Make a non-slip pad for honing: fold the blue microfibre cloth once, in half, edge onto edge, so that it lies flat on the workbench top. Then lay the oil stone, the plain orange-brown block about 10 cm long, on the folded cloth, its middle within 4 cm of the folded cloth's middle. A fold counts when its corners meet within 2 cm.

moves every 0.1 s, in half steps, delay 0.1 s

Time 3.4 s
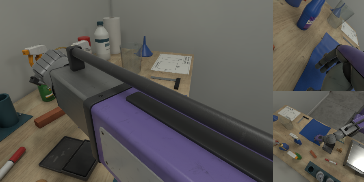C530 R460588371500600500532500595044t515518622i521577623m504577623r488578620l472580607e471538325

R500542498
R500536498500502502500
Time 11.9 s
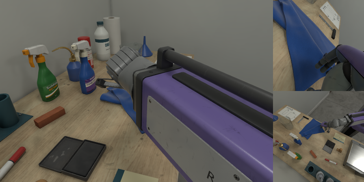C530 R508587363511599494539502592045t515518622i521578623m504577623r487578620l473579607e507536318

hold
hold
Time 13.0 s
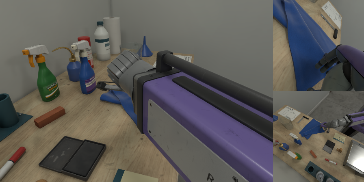C530 R508590364511599494538502593045t515518622i521578623m504577623r487578620l473579607e508539319

R500530500
R500520500t500503500i500498500m500498500r500497500l500498500
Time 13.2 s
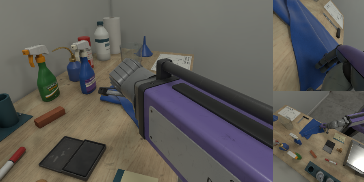C530 R508594365510599494537502593045t515518622i521578623m504577623r487578620l473579607e508542319

R502510502t500506500i500495500m500495500r500494500l500495501
R502506504m500495500l500496501
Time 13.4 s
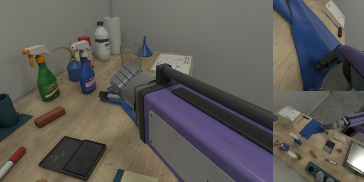C530 R508596365510599495537501593044t515518622i521577623m504577623r487577620l473579607e508544319

R502506504i500495500m500495500r500493499l500494501
R502506504t501504500i500494500m500495500r500493499l500494500
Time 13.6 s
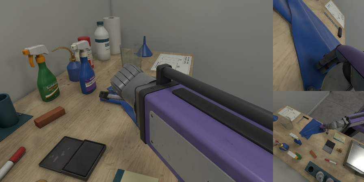C530 R508596366510599495537501593038t514521622i521575623m504574623r487573620l473575608e508544319

R504506506t501504500i500494500m500495500l500496500
R504506506i500493500m500495500r500495500l500497500
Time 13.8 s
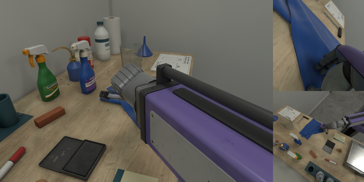C530 R508596366510599495537501593035t514522622i521573623m504571623r487569619l473572608e508544320

R502506506t500504500i500492500m500495500r500496500l500496500
R502506504t500505500i500492499m500495500r500496500l500495500
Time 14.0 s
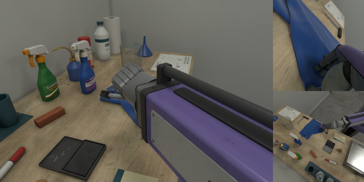C530 R509596367510599495537501593030t515524622i521570623m504568623r487566619l473570608e509544320

R502506504i500491499m500495500r500496500
R502506504t501505500m500495500r500496500l500495500
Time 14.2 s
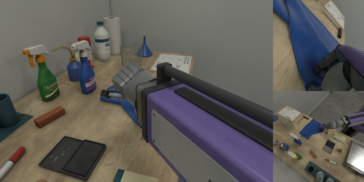C530 R509596367510599495537501593025t514526622i521567623m504566623r487563619l473567608e509544321

R504506506t501505500m500495500r500496500l500495500
R504506506t501506500i500496499m500495500r500496500l500495500
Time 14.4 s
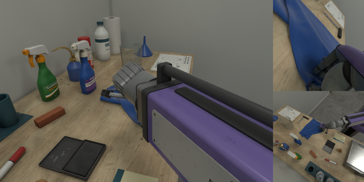C530 R509596368510599495537501593020t514527622i521562623m504562623r487560619l473564608e509544321

R504506506t501506500i500495499m500495500r500496500l500495500
R504506506t501507500m500495500r500496500l500495499
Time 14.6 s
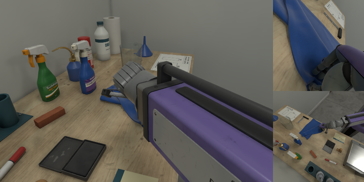C530 R509596368510599495537501593015t514529622i521560622m504559623r487558619l473561608e509544322

R504506506t501507500i500501500m500495500r500496500l500494499
R504506506t501502500i500499500m500495500r500496500
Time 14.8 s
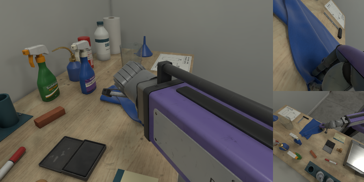C530 R509596369510599494537502593010t514531622i521557622m504556623r487556619l473558608e509544322

R503506508i500496499m500494500r500496500l500499500
R503504508i500496499m500494500r500496500
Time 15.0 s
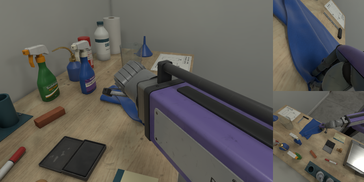C530 R510596369510599494537502593008t513533623i521557622m504554623r487553619l472554607e509544323

R505490508500502502500t502501499i500496499m500495499r500496500l500499500
R511472511498504502500i500496499l500499500
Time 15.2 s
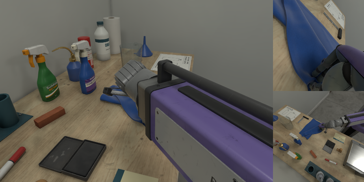C530 R510596370510599494537502593006t513531623i521554621m504550623r487551619l472555607e510544324

R522452524494514506500l500498500
R531442535487524509500t501505499i501500500l500496499
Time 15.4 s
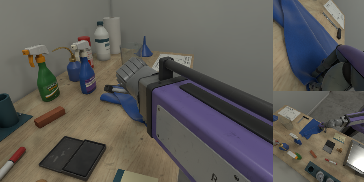C530 R511594371509599493538503593004t515531622i521552620m504549623r487548619l472554607e510542325

R541446543485532513500t501510498i500498500m500497499
R546456548483534515500t501516495i499495498m501496498
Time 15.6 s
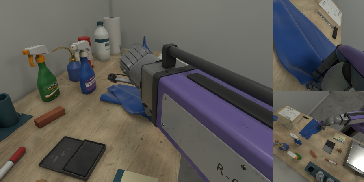C530 R513588374505599489544507589003t515531622i521551620m504548623r487548619l472552607e512537330

R548468550485534517500t502519493i499493497m501494497
R550476550485536517500i499493497m501494497
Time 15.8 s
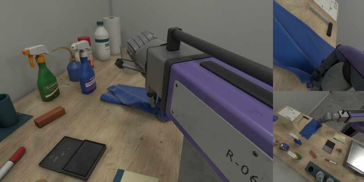C530 R518584379499599483554515583001t515534622i521551620m504549623r487548619l472550606e515531338

R548486548487536517500t502517494
R549490546488536519500
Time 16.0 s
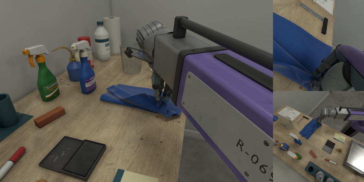C530 R522582383491597479562522575000t515535622i521551620m504549623r487548619l472550606e520528347

R547498546488534519500
R545502544490534519500
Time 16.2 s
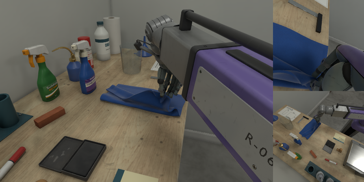C530 R526581388482595476569530566000t514535622i521551620m504549623r487548619l472550606e525526355

R530502530493522511500
R515500511
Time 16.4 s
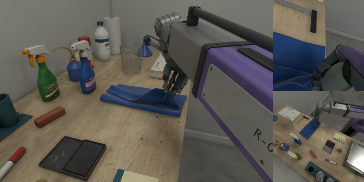C530 R530581393473593475574537556000t514535622i521551620m504549623r487548619l472550606e531526362

R502498498500502500500
hold
